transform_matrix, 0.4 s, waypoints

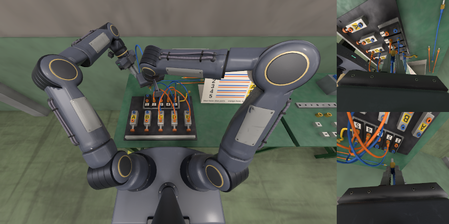R 447 96 288, 40 20 -89, -45 89 0, 10. L 560 184 249, -19 -39 -90, 90 -44 0, 10. Base. Head 0 60. Camera 40 1 716, 50 0 -87, 0 -100 0
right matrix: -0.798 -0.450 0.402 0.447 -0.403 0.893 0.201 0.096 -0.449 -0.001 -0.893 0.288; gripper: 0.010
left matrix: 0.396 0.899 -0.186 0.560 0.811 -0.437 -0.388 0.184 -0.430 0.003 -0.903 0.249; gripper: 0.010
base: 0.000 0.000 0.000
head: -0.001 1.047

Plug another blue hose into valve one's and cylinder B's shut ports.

right matrix: -0.736 -0.264 0.623 0.402 -0.201 0.964 0.172 0.137 -0.646 0.001 -0.763 0.163; gripper: 0.000
left matrix: 0.366 0.869 -0.334 0.558 0.639 -0.495 -0.589 0.161 -0.677 0.002 -0.736 0.148; gripper: 0.000
